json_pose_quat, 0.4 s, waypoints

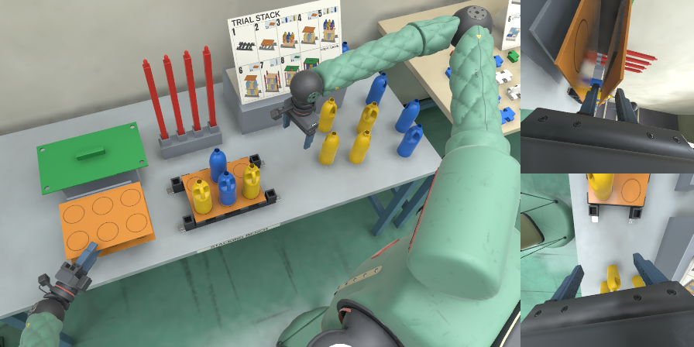R 575 -242 1002, 0 0 -100, 99 -15 0, 90. L 764 407 863, 34 -94 0, 0 0 100, 30. Base. Camera 149 414 1997, 34 -40 -85, -71 -70 4
{"right": {"position": [0.575, -0.242, 1.002], "rotation": [0.001, -0.757, -0.653, -0.001], "gripper": 0.090}, "left": {"position": [0.764, 0.407, 0.863], "rotation": [0.695, 0.697, 0.123, 0.124], "gripper": 0.030}, "base": [0.000, 0.000, 0.000]}

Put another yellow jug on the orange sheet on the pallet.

{"right": {"position": [0.553, -0.324, 0.981], "rotation": [0.000, -0.922, -0.388, 0.002]}, "left": {"position": [0.764, 0.407, 0.862]}}
